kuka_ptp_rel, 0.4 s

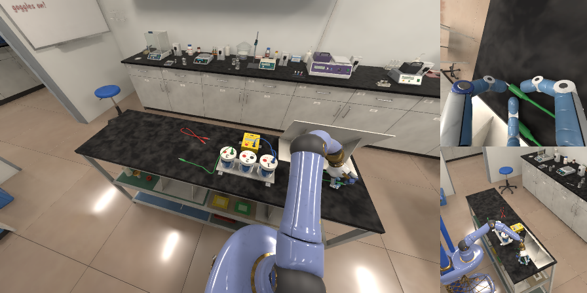R joints -3 62 -41 78 2 43 -98, 549 -342 11, -12 -56 -82, 16 80 -57, 26, tips 0 -21 133, 18 10 132, -18 10 132. Torso joints 530. Base. Head 15 47. Camera 17 171 704, 66 18 -73, 26 -97 0

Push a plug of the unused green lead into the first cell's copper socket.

PTP_REL {A1 -1.67, A2 -1.96, A3 0.58, A4 4.12, A5 -1.40, A6 -4.29, A7 -2.03}
GRIP(26.0)
